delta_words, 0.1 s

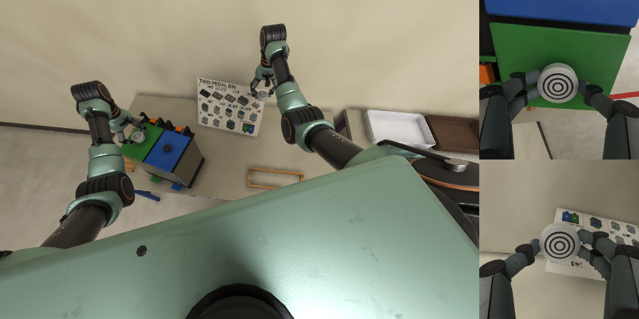R 109 546 582, 0 100 0, -100 0 -1, 43, tips 0 -30 145, 12 30 146, -12 29 145. L -452 598 385, 0 100 0, -32 0 -95, 43, tips 0 30 145, 12 -30 146, -12 -30 146. Base. Camera 924, 0 91 42, 100 0 0

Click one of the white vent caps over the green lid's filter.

R down 2 tipaway 0 close 15t500521494i500484496m500483495 L down 2 near 1 close 15t500478493i500517495m500517495 B500500500
